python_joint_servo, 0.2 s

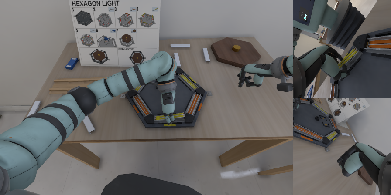R joints 58 72 -44 102 103 -67 16, 541 -248 103, 0 0 -100, 74 67 0, 0, tips 18 37 67, 15 40 105, 5 37 62. L joints 63 22 -49 81 144 -125 -61, 398 -7 23, -4 -24 -97, 97 22 -10, 8, tips 14 -24 90, 15 -52 92, 6 -37 59. Torso joints 230. Base. Head 12 46. Camera 145 16 494, 57 15 -81, 21 -98 -3
right.servo_j([1.004, 1.250, -0.767, 1.786, 1.794, -1.172, 0.285])
right.gripper.move(0.000)
right.move_thumb(0.018, 0.037, 0.067)
right.move_index(0.015, 0.040, 0.105)
right.move_middle(0.005, 0.037, 0.062)
left.servo_j([1.108, 0.384, -0.848, 1.421, 2.516, -2.174, -1.057])
left.gripper.move(0.008)
left.move_thumb(0.014, -0.024, 0.090)
left.move_index(0.015, -0.052, 0.092)
left.move_middle(0.006, -0.037, 0.059)
torso.move(0.230)
base.move(0.000, 0.000, 0.000)
head.move(0.210, 0.802)

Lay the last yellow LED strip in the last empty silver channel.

right.move_thumb(0.018, 0.038, 0.068)
right.move_middle(0.005, 0.036, 0.063)
left.servo_j([1.107, 0.384, -0.848, 1.421, 2.516, -2.174, -1.058])
left.gripper.move(0.006)
left.move_thumb(0.014, -0.025, 0.089)
left.move_index(0.015, -0.050, 0.091)
left.move_middle(0.006, -0.037, 0.060)
